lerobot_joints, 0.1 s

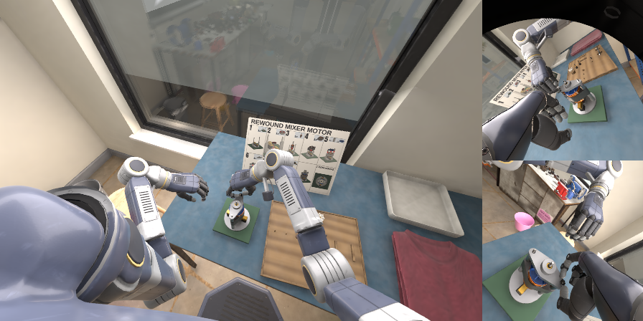R joints -28 37 -9 61 40 -84 -68, 426 146 134, 0 0 -100, -25 97 0, 4, tips 13 34 105, 24 61 108, 6 45 72, -10 41 64, -22 40 57. L joints 48 8 -2 99 52 -114 -89, 350 286 154, 10 -18 -98, -46 87 -21, 19, tips 15 -30 125, 21 -64 125, 4 -65 126, -12 -65 122, -28 -67 109. Torso joints 708. Base. Camera 105 28 764, 60 22 -77, 34 -94 0
{"right_j1.pos": -27.7, "right_j2.pos": 37.5, "right_j3.pos": -9.1, "right_j4.pos": 61.2, "right_j5.pos": 40.0, "right_j6.pos": -84.1, "right_j7.pos": -67.9, "right_grip.pos": 4, "right_thumb_x.pos": 12.6, "right_thumb_y.pos": 33.8, "right_thumb_z.pos": 104.7, "right_index_x.pos": 24.0, "right_index_y.pos": 60.5, "right_index_z.pos": 107.7, "right_middle_x.pos": 6.2, "right_middle_y.pos": 44.6, "right_middle_z.pos": 71.8, "right_ring_x.pos": -10.1, "right_ring_y.pos": 41.2, "right_ring_z.pos": 64.1, "right_little_x.pos": -21.6, "right_little_y.pos": 40.1, "right_little_z.pos": 57.4, "left_j1.pos": 48.1, "left_j2.pos": 7.5, "left_j3.pos": -2.0, "left_j4.pos": 99.3, "left_j5.pos": 52.2, "left_j6.pos": -114.2, "left_j7.pos": -88.9, "left_grip.pos": 20, "left_thumb_x.pos": 15.0, "left_thumb_y.pos": -29.9, "left_thumb_z.pos": 124.6, "left_index_x.pos": 21.0, "left_index_y.pos": -64.0, "left_index_z.pos": 125.3, "left_middle_x.pos": 4.1, "left_middle_y.pos": -64.5, "left_middle_z.pos": 125.5, "left_ring_x.pos": -12.4, "left_ring_y.pos": -65.2, "left_ring_z.pos": 121.7, "left_little_x.pos": -27.6, "left_little_y.pos": -67.4, "left_little_z.pos": 109.5, "t1.pos": 708.1, "forward.pos": 0.0, "left.pos": 0.0, "turn_left.pos": 0.0}

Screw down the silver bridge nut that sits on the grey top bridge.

{"right_j1.pos": -27.7, "right_j2.pos": 37.5, "right_j3.pos": -9.1, "right_j4.pos": 61.2, "right_j5.pos": 40.0, "right_j6.pos": -84.1, "right_j7.pos": -67.9, "right_grip.pos": 0, "right_thumb_x.pos": 7.6, "right_thumb_y.pos": 37.8, "right_thumb_z.pos": 104.7, "right_index_x.pos": 28.0, "right_index_y.pos": 55.6, "right_index_z.pos": 107.7, "right_middle_x.pos": 6.2, "right_middle_y.pos": 44.6, "right_middle_z.pos": 71.0, "right_ring_x.pos": -10.1, "right_ring_y.pos": 41.2, "right_ring_z.pos": 64.3, "right_little_x.pos": -21.3, "right_little_y.pos": 40.1, "right_little_z.pos": 56.7, "left_j1.pos": 48.1, "left_j2.pos": 7.6, "left_j3.pos": -2.0, "left_j4.pos": 99.3, "left_j5.pos": 52.2, "left_j6.pos": -114.2, "left_j7.pos": -88.9, "left_grip.pos": 20, "left_thumb_x.pos": 15.1, "left_thumb_y.pos": -29.5, "left_thumb_z.pos": 124.7, "left_index_x.pos": 21.0, "left_index_y.pos": -64.1, "left_index_z.pos": 125.3, "left_middle_x.pos": 4.1, "left_middle_y.pos": -64.4, "left_middle_z.pos": 126.1, "left_ring_x.pos": -12.5, "left_ring_y.pos": -65.7, "left_ring_z.pos": 121.7, "left_little_x.pos": -27.5, "left_little_y.pos": -67.3, "left_little_z.pos": 109.4, "t1.pos": 708.1, "forward.pos": -0.1, "left.pos": -0.1, "turn_left.pos": 0.0}
